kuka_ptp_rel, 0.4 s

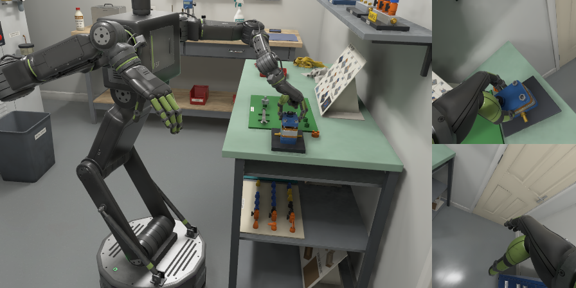R joints 112 106 -87 123 -93 78 -163, 342 -451 1137, 1 -1 -100, 100 0 1, 96, tips 15 -12 123, 21 106 124, 4 106 125, -13 107 122, -28 104 102. L joints 87 36 -101 101 47 -75 89, 553 153 964, 0 1 -100, -97 -26 0, 52, tips 15 -12 125, 24 -79 125, 6 -79 125, -10 -43 56, -22 -42 51. Torso joints 479. Base. Camera 785 -1161 1489, -34 83 -44, 92 39 2

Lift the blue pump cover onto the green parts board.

L: PTP_REL {A1 1.98, A2 0.47, A3 1.65, A4 0.96, A5 2.36, A6 -2.02, A7 -1.50}
L: GRIP(37.5)
